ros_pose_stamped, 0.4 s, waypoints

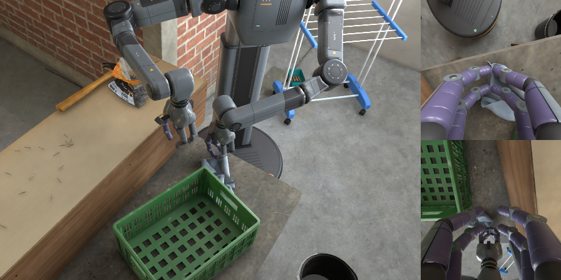R 479 -429 261, 0 0 -100, -88 -47 0, 27, tips 22 -23 176, 22 23 176, -22 23 176, -22 -24 176. L 394 -242 33, 0 -1 -100, 87 50 0, 0, tips 22 11 174, 22 -8 173, -22 -9 174, -22 9 174. Camera 1405 -593 1354, -62 19 -76, 22 97 7
right_pose: {position: {x: 0.4795, y: -0.4287, z: 0.2611}, orientation: {x: 0.856, y: -0.516, z: 0.000, w: 0.001}}
right_gripper: {position: 0.0271}
right_thumb: {thumb_x: 0.0221, thumb_y: -0.0232, thumb_z: 0.1757}
right_index: {index_x: 0.0221, index_y: 0.0231, index_z: 0.1757}
right_middle: {middle_x: -0.0221, middle_y: 0.0231, middle_z: 0.1757}
right_ring: {ring_x: -0.0221, ring_y: -0.0236, ring_z: 0.1758}
left_pose: {position: {x: 0.3939, y: -0.2425, z: 0.0325}, orientation: {x: 0.500, y: 0.866, z: -0.002, w: 0.004}}
left_gripper: {position: 0.0000}
left_thumb: {thumb_x: 0.0222, thumb_y: 0.0106, thumb_z: 0.1739}
left_index: {index_x: 0.0221, index_y: -0.0079, index_z: 0.1735}
left_middle: {middle_x: -0.0221, middle_y: -0.0086, middle_z: 0.1740}
left_ring: {ring_x: -0.0221, ring_y: 0.0092, ring_z: 0.1744}

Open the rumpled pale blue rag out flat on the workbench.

right_pose: {position: {x: 0.4798, y: -0.4289, z: 0.2608}, orientation: {x: 0.856, y: -0.516, z: 0.001, w: 0.001}}
right_gripper: {position: 0.0272}
right_thumb: {thumb_x: 0.0221, thumb_y: -0.0234, thumb_z: 0.1758}
right_index: {index_x: 0.0221, index_y: 0.0235, index_z: 0.1758}
right_middle: {middle_x: -0.0221, middle_y: 0.0235, middle_z: 0.1758}
right_ring: {ring_x: -0.0221, ring_y: -0.0232, ring_z: 0.1758}
left_pose: {position: {x: 0.3325, y: -0.2254, z: 0.0323}, orientation: {x: 0.442, y: 0.897, z: -0.001, w: 0.001}}
left_thumb: {thumb_x: 0.0222, thumb_y: 0.0016, thumb_z: 0.1708}
left_index: {index_x: 0.0221, index_y: 0.0061, index_z: 0.1675}
left_middle: {middle_x: -0.0221, middle_y: 0.0049, middle_z: 0.1684}
left_ring: {ring_x: -0.0221, ring_y: -0.0052, ring_z: 0.1678}
